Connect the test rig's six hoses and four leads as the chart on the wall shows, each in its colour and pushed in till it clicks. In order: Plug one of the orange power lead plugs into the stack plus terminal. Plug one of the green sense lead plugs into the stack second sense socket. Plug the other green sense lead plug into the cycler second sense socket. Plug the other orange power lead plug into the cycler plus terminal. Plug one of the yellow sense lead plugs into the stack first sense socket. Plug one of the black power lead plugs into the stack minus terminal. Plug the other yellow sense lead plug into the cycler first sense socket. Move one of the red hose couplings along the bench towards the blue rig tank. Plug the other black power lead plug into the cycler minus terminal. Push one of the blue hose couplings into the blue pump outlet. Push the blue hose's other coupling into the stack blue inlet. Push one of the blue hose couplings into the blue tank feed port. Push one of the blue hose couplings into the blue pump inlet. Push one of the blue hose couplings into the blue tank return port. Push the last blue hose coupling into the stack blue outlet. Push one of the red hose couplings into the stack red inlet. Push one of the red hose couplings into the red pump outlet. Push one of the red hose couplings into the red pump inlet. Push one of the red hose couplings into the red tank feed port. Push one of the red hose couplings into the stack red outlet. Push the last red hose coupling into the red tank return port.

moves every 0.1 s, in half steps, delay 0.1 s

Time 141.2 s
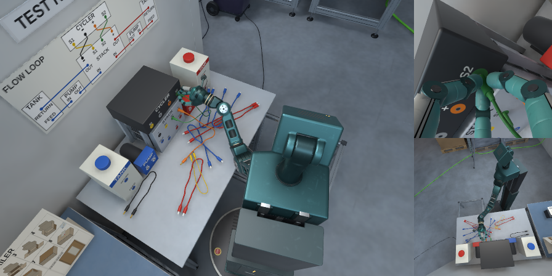C560 R451741451419539545534592481008t500491652i512507653m489507653e526764367

hold
Rt500516490i475486482m526485481
Ri475486482m527485481
Ri474486481m527485480
Rt500516490i474486481m528485480
R500500500t500520487i469483476m531482475
R495500502t500522485i467482472m534481471
R489500507t500523484i466482471m535481470
R484500509t500522485i466482471m535481470
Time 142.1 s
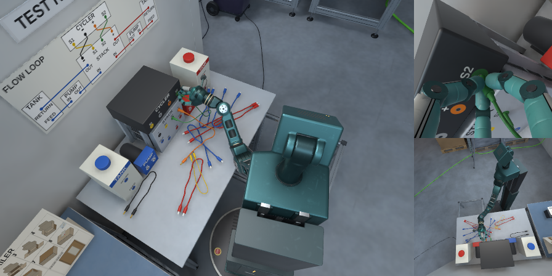C560 R451741451419539545534592481004t500493650i511506652m489506652e526764367

R481500512i466482471m535481470
R475500514i466482471m535481470
R474502514t500518488i466482471m534482471
R478508509t500512492i467483473m534482472
R478508507t500514490m533481472
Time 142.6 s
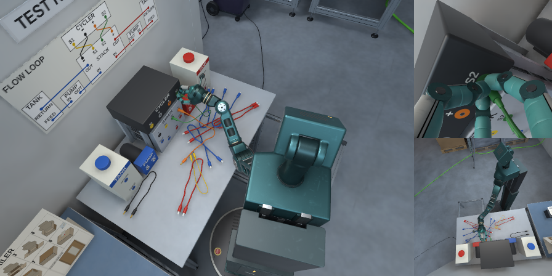C560 R449740452419539545534592481000t500501646i510506651m490506652e525762369

R476506506
R478504509
R481502512
R482504513
R484508513
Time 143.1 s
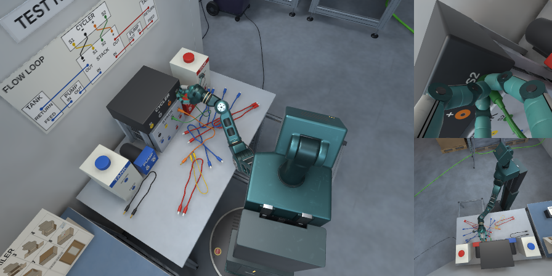C560 R449739452420540544534592480000t500502646i510506651m490506652e524762369

R486510516
R484514513
R483516511
R482516508
R480516508
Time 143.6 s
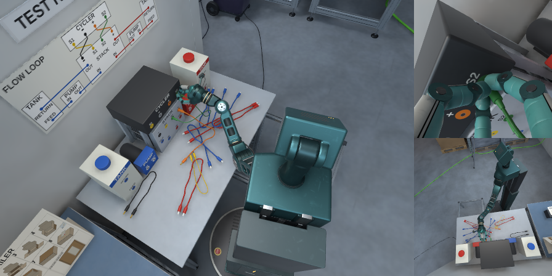C560 R449739452419539544534592481000t500502646i510506651m490506652e524762369

R480514508
R481510510
hold
hold
R489504507
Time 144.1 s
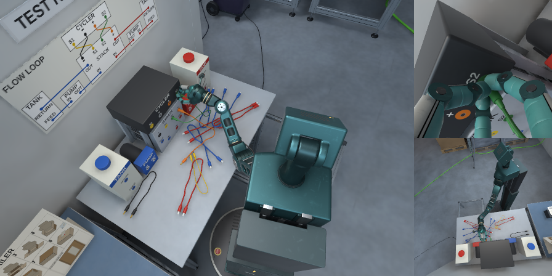C560 R449739452419539545534592481000t500502646i510506651m490506652e524762369

R497500503t500510492i475485481m526485480
Rt500504498i491495495m510494495
R497500501t500499500i501500500m499500500
Rt500499500m499501500
Rt500494501i502501500m497501500
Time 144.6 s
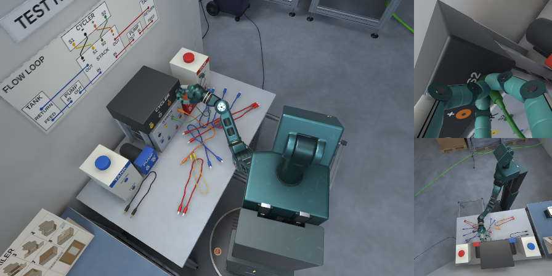C560 R449739452419539544534592481001t500501646i511506652m489506652e525762369

Rt500484504i507504500m493504500
R497502501t500483505i509505500m492504500
Rt500486504i509505500m493504500
Rt500488504i503502500m498501500
Rt500488505i499499501
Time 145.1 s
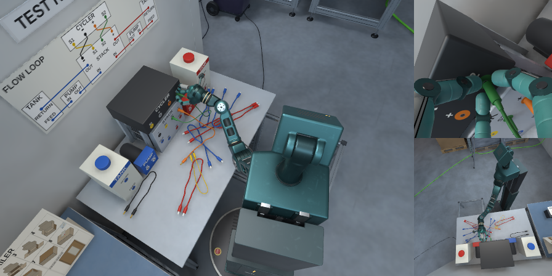C560 R449740452419539544534592481020t500488649i519511652m481511652e525762369

R497500501t500488505
R503508499t500487505
R510516495t500486505
R508514496t500487505
Rt500491503
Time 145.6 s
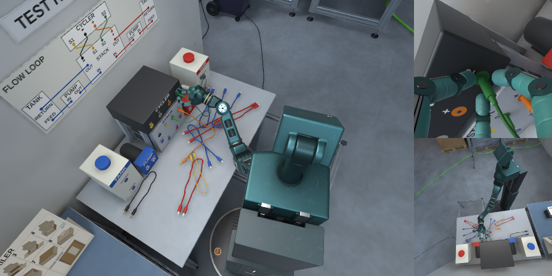C560 R451741451419539545534592481026t500479652i518511653m482511652e526764367

Rt500494502
Rt500496501
hold
R497496501t500497501
R500494500501500498500t500498501
R500494500t500499501
hold
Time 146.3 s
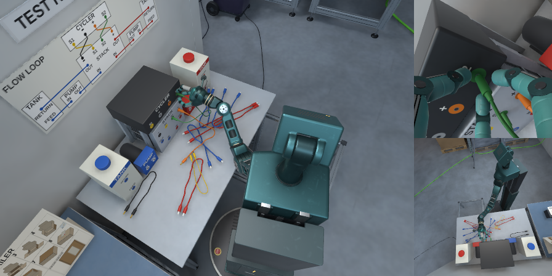C560 R451741451420539545535592481028t500475654i518511653m482511652e526764367

Rt500501500
Rt500505499i497498499m502499500
Rt500508499i495497500m504498500
Rt500508499
Rt500507499i496498500m504498500
Rt500506500i495497500m504498500
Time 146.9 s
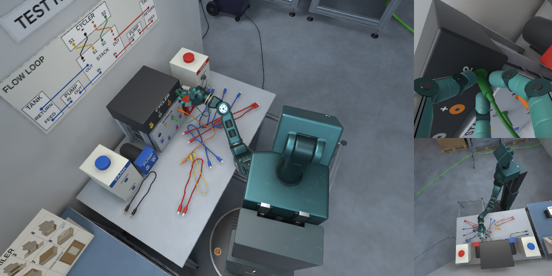C560 R451741451420539545535592481018t500483653i515508653m484509652e526764367

Rt500505500i495497500m504498500
Rt500505500i495497500m504497500
Ri500500499m500500499
Rt500508496i489493493m511494494
Rt500515490i479488485m521488486
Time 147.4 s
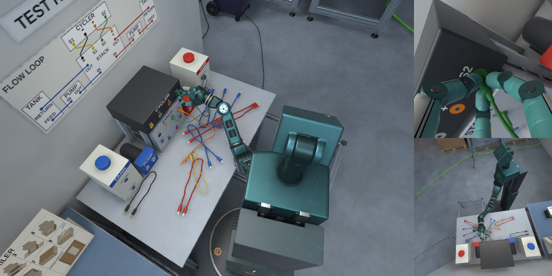C560 R451741451420539545535592481010t500489653i512507653m487508653e526764367

Rt500521486i472484479m527484480
Rt500519488
Rt500516490i476486483m524486483
Rt500518489i474485481m526485481
hold
R500500500t500521486i470483476m530483476
R495500502t500523484i468482472m533482473
R489500507t500524484i467482472m533481472
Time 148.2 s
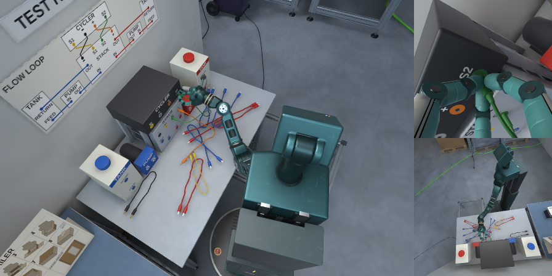C560 R451741451420539545534592481005t500492651i510506652m488507652e526764367

R484500509t500521487i469483476m531483476
R478500513t500523485i467482472m533481472
R473502516
R470502517t500522485i467482472m533482473
R475504510t500520486i466482471m533482473
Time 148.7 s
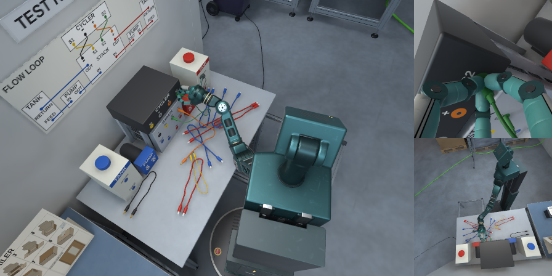C560 R449741452420539545534592481004t500494650i510505652m488507651e525762369

R480510503t500516488i468482473
R482506504
R483504506
R485504512
R486504514
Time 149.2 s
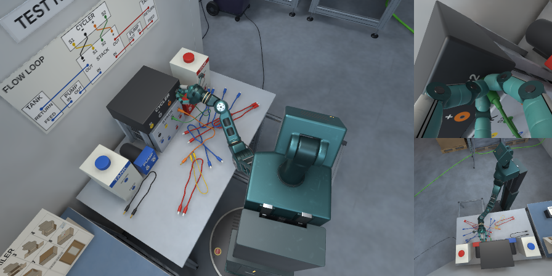C560 R448740453420539545534592481000t500500647i509505651m489506651e524762369

R488508515
R487510517
R486514514
R485516512
R482516508
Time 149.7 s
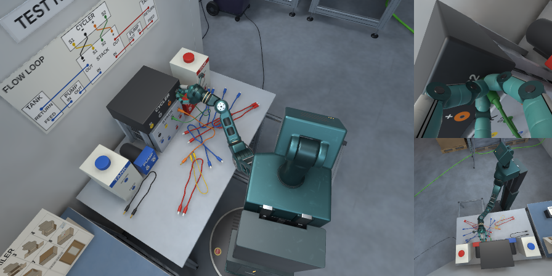C560 R448740453419539545534592481000t500500647i509505651m489507651e524761370

R481516506
R482514508
R484510509
hold
hold
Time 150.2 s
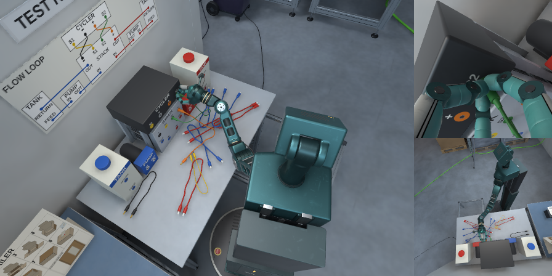C560 R448740453420539545534592481000t500500647i509505651m489506651e524762369

R494506504
R504500500
R505500498
hold
hold
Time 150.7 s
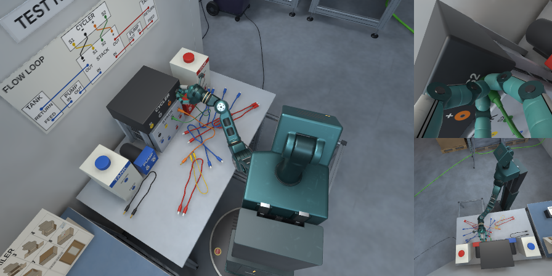C560 R449739453420539545535592481000t500500646i510505652m490506651e525762369

R500500500t500517487i464479466m533481470
R496500500t500514490i470483475m528484478
Rt500505497i489493493m510494494
Rt500499500i501500500m499500500
Rt500498500
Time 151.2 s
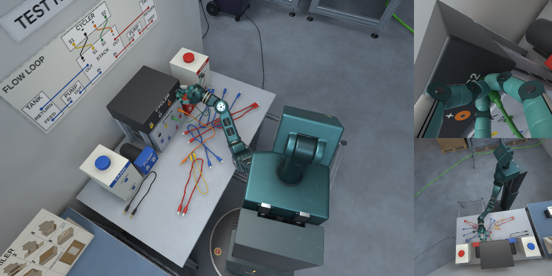C560 R449739453420539545535592481000t500501647i510506652m489506651e524762369

Rt500498500i501501500m499501500
Rt500497500i501501500m499501500
Rt500492502i505503500m495503500
Rt500485504i509505500m490506501
Rt500485505i509505500m489506501
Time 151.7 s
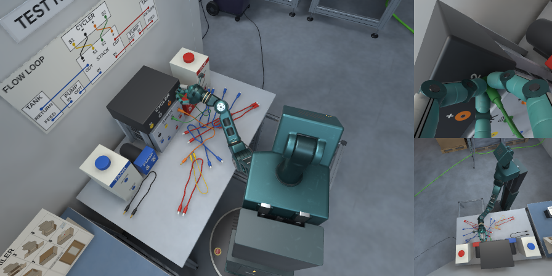C560 R448740453420540545535592481010t500494648i514508652m485508651e524762369

R499498502t500485505i505503500m495503501
Rt500484505i501500500m501500500
Rt500483505
R497496501t500482506
R508486495t500482506
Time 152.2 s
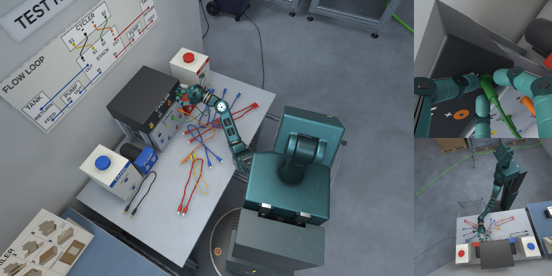C560 R449740452420540545535592481024t500485648i520511652m480512652e525762369

R525474486t500482506
R538464478t500485505
R548460473t500498501
R546464474t500508498
R536472479t500511497
